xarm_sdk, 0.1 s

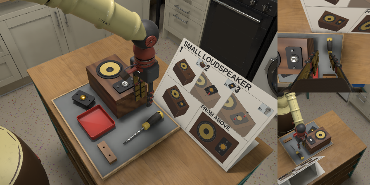R 574 -255 142, 1 -1 -100, -17 -99 1, 38. Camera 120 -608 803, 52 43 -74, 64 -77 0
arm.set_servo_cartesian([574.1, -255.5, 141.5, 179.6, -0.6, -9.8])
arm.set_gripper_position(246)

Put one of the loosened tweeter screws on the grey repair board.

arm.set_servo_cartesian([564.6, -211.1, 178.1, 179.9, -0.1, -11.4])
arm.set_gripper_position(117)
